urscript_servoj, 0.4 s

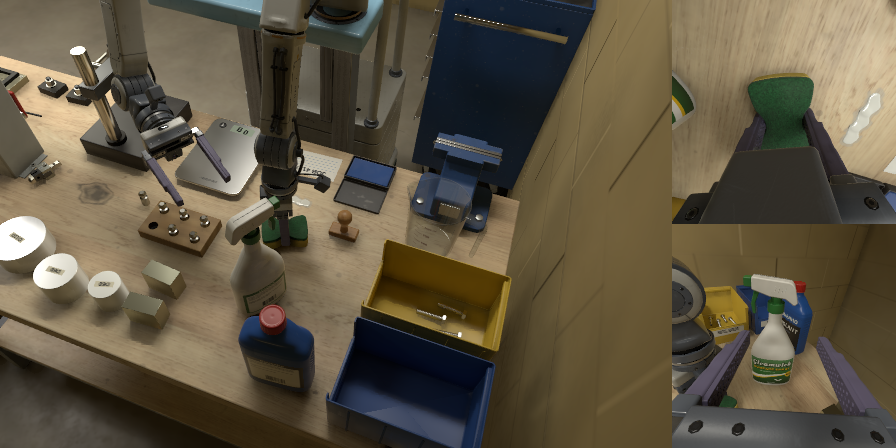R joints -16 55 103 132 62 16, 820 134 229, 52 83 -21, 85 -53 0, 80. L joints 6 58 99 0 23 -70, 721 234 24, 0 0 -100, -90 -44 0, 43. Torso joints 880. Camera 1284 536 891, -57 -19 -80, -35 94 2
servoj([-0.2753, 0.9653, 1.7983, 2.3057, 1.0902, 0.2801]) # right
rq_move(0) # right
servoj([0.1118, 1.0206, 1.7208, 0.0008, 0.4047, -1.2262]) # left
rq_move(117) # left
set_torso([0.880])

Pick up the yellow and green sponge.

servoj([0.1233, 0.9321, 1.8627, -0.0032, 0.3466, -1.2930]) # left
rq_move(122) # left
